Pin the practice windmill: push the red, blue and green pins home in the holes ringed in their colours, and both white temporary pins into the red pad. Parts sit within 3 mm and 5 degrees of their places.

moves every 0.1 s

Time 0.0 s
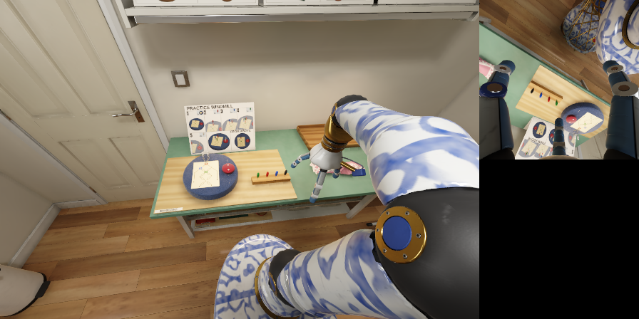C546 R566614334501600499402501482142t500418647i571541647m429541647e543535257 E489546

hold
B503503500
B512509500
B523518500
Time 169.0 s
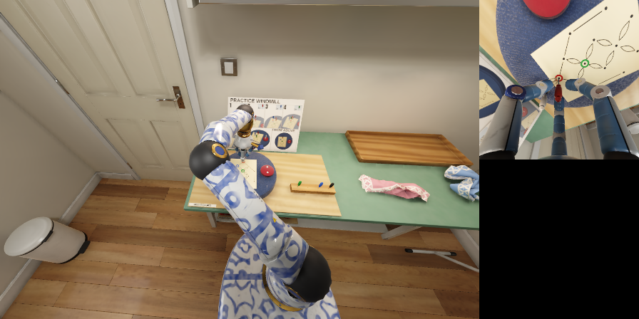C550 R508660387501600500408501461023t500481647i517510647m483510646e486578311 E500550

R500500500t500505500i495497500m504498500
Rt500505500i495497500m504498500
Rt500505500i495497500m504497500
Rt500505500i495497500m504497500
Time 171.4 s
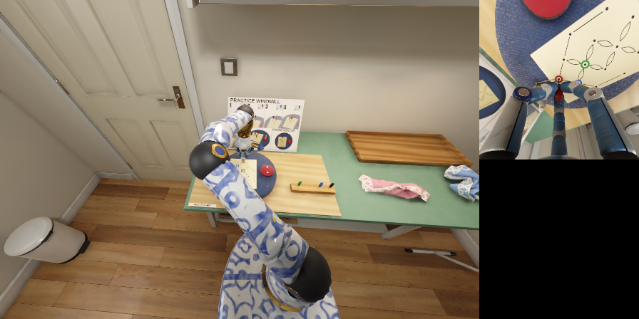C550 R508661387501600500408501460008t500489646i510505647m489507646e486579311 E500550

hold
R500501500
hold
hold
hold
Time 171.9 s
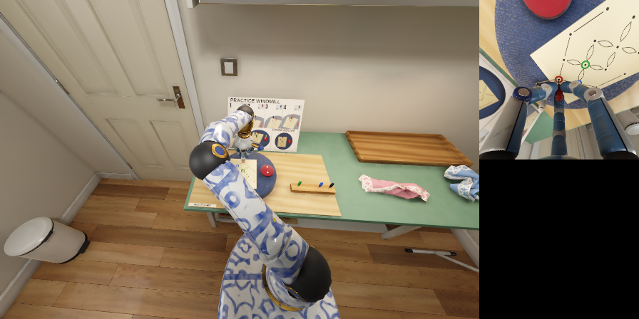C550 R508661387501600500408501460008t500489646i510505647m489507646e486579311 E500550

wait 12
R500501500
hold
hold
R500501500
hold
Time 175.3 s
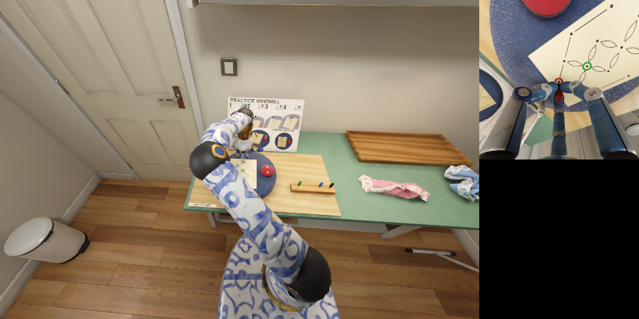C550 R508664387501600500408501460008t500488646i510505647m488506646e486580312 E500550

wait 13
R500500500
hold
hold
R500499501
hold
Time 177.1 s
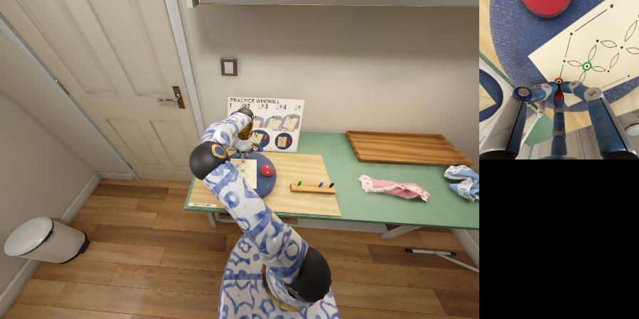C550 R508664387501600500408501460008t500488646i510505647m488506646e486580312 E500550

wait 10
Rm506497498
R500499500
hold
hold
hold
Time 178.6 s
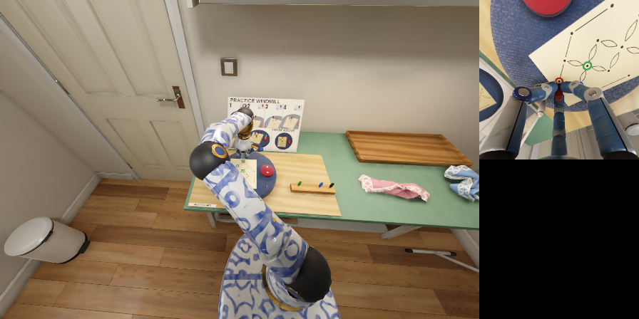C550 R508664388501600500408501460008t500488646i510505647m488507646e486580312 E500550

hold
hold
hold
hold
hold
hold
hold
hold
hold
R500499500
R500498500
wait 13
R500498499
hold
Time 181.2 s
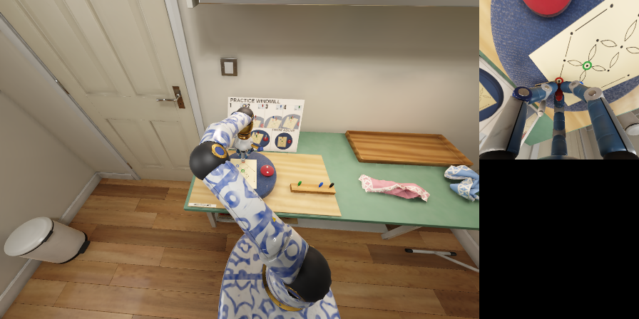C550 R508663387501600500408501460008t500488646i510505647m489507647e486580312 E500550

R500498500m506496496
hold
R500498500
hold
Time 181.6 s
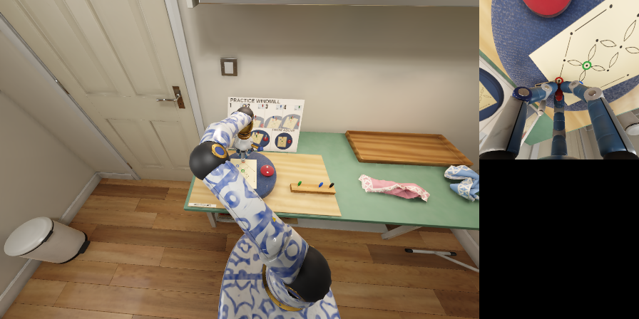C550 R508663387502600500408501460008t500488646i510505647m489507646e486580312 E500550

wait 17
R500500500
hold
R500501500
hold
R500501500
R500502500
hold
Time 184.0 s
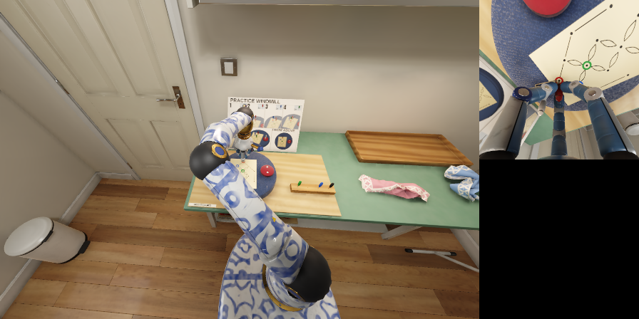C550 R508663388501600500408501460008t500488646i510505647m489506646e486580312 E500550

R500502500
R500502500
hold
hold
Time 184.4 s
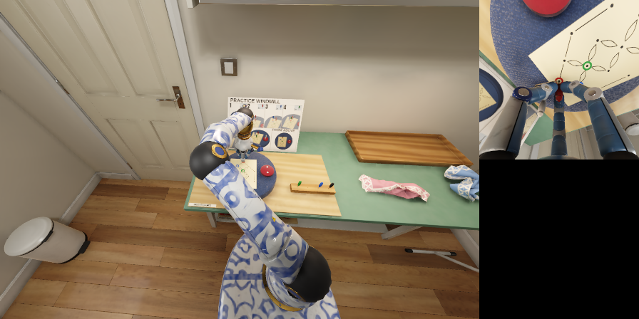C550 R508664388501600500408501460008t500488646i510505647m489506646e486580312 E500550

hold
hold
hold
hold
hold
hold
hold
hold
hold
R500501500
hold
R500502500
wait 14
R500500500
R500499500m505496498
R500498499
R500497499
R501496500
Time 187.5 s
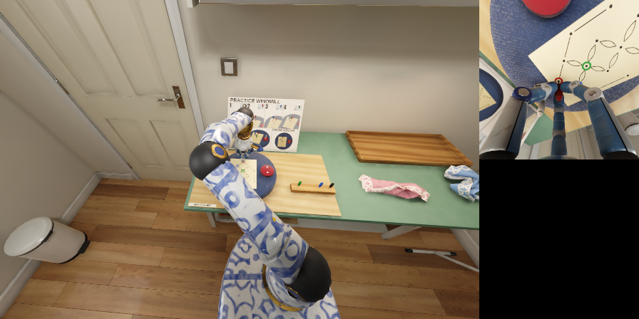C550 R508663387501600500408501460008t500488646i510505647m488506646e486579311 E500550

R501495500
R500495500
R500496500
R500496500
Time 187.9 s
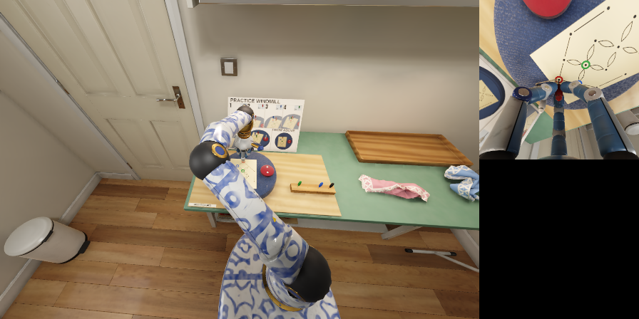C550 R508662387501600500408501460008t500488646i510505647m488506646e486579311 E500550

hold
R500498499
hold
R501499500
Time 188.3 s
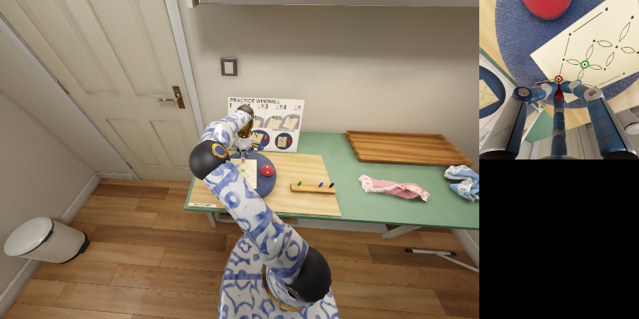C550 R508661387501600500408501460008t500488646i510505647m488506646e486578311 E500550

hold
hold
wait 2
R499501500
R499502500
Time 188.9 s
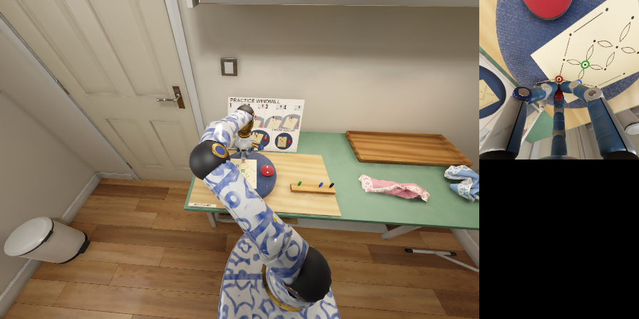C550 R508661387501600500408501460008t500488646i510505647m488506646e486578311 E500550

R500502500
R500502500
R500502500i494496497m506496497
R500503501
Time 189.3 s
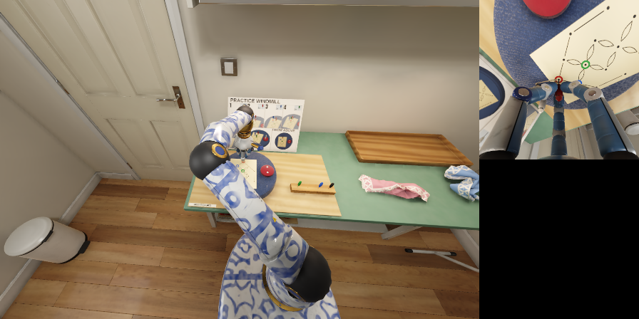C550 R508662387501600500408501460008t500488646i510505647m488506646e486579311 E500550

hold
R500502500
R500502499
hold
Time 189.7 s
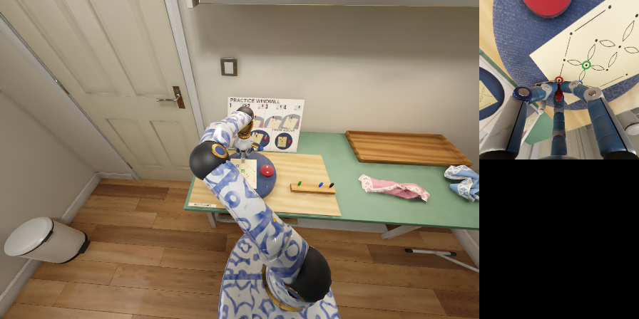C550 R508662387501600500408501460008t500488646i510505647m488506646e486579312 E500550

R500502500
hold
hold
hold
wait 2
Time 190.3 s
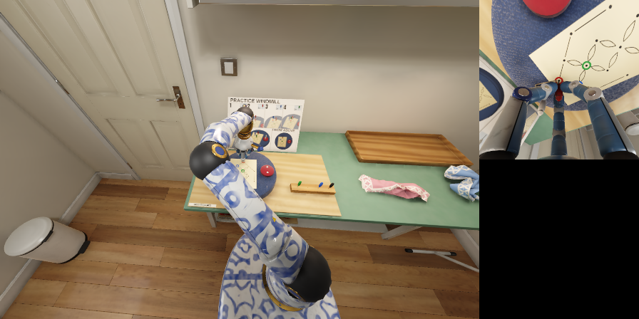C550 R508663387501600500408501460008t500488646i510505647m488506646e486579312 E500550

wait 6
R500501500
Rt499505498m507497497
R500502500
hold
hold
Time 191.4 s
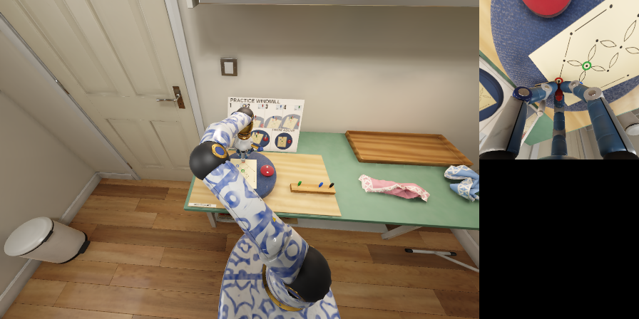C550 R508663387501600500408501460008t500488646i510505647m489507646e486580312 E500550

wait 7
Rm506496496
hold
hold
hold
R500501500
hold
R500501500
hold
hold
hold
hold
hold
hold
Ri493497496m505496497
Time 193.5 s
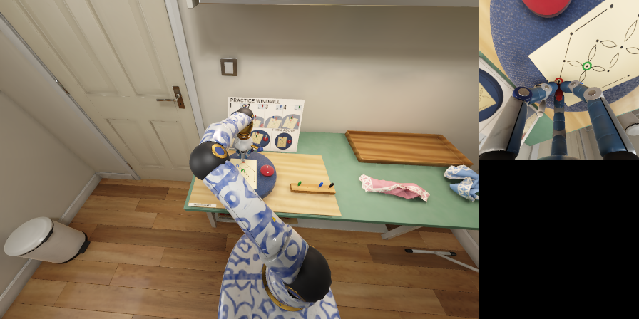C550 R508664387502600500408501460008t500488646i510505647m489506646e486580312 E500550

hold
hold
R500501500
hold
R500501500
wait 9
R500501500
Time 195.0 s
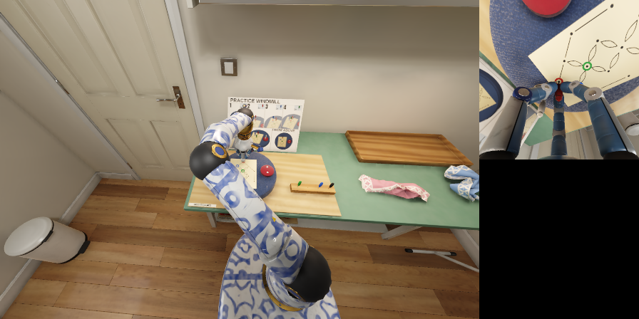C550 R508664387501600500408501460008t500488646i510505646m488506646e486580312 E500550

R500502500
hold
hold
hold
hold
Rt499506497i494497497
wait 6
R500502501
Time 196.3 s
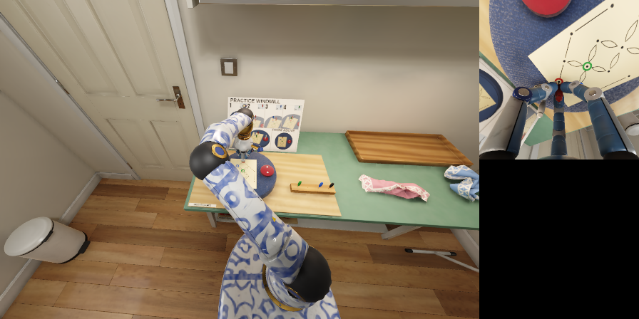C550 R508664388501600500408501460008t500489646i510505646m488506646e486580312 E500550

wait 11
R500501500
hold
R501501500
hold
